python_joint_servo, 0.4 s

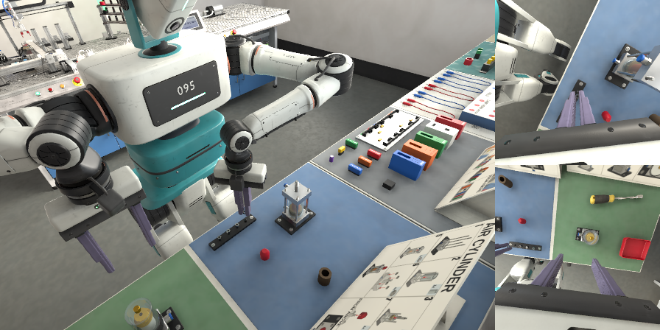R joints 139 73 -121 134 -69 93 63, 304 -288 233, 0 0 -100, -8 -100 0, 71. L joints 89 16 -105 123 -99 78 49, 282 24 62, 0 0 -100, 86 51 0, 9. Torso joints 331. Base. Camera 696 -318 684, -57 51 -65, 71 70 -7
right.servo_j([2.427, 1.267, -2.111, 2.336, -1.204, 1.617, 1.094])
right.gripper.move(0.071)
left.servo_j([1.561, 0.280, -1.830, 2.147, -1.727, 1.357, 0.852])
left.gripper.move(0.009)
torso.move(0.331)
base.move(0.000, 0.000, 0.000)

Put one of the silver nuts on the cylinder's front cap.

right.servo_j([2.423, 1.268, -2.115, 2.339, -1.211, 1.612, 1.094])
left.servo_j([1.690, 0.311, -1.646, 2.178, -1.500, 1.481, 1.342])
left.gripper.move(0.000)
torso.move(0.333)
